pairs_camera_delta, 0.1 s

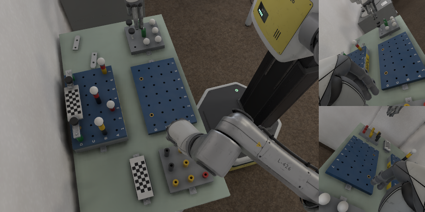R -89 -380 1072, 0 46 89, 9 89 -45, 104, tips 9 -10 133, 26 112 135, 6 113 135, -11 43 72. L 71 107 757, 1 46 89, 57 73 -38, 19, tips 16 -34 133, 25 -69 134, 6 -70 134, -11 -43 70. Base. Camera 946, 0 -46 -89

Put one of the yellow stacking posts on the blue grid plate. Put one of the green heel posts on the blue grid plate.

R: position x=+0 y=+0 z=+0 thumb thumb_x=+0 thumb_y=+0 thumb_z=+0 middle middle_x=+0 middle_y=+0 middle_z=+0 ring ring_x=+0 ring_y=+0 ring_z=-1 | L: position x=-2 y=+15 z=+30 rotation rx=+0.0 ry=+2.4 rz=+5.5 grip=+12 thumb thumb_x=-1 thumb_y=+7 thumb_z=+2 index index_x=+1 index_y=-5 index_z=+1 middle middle_x=+0 middle_y=-5 middle_z=+1 ring ring_x=+0 ring_y=+0 ring_z=+1 | base forward=+0 left=+0 turn_left=+0.0
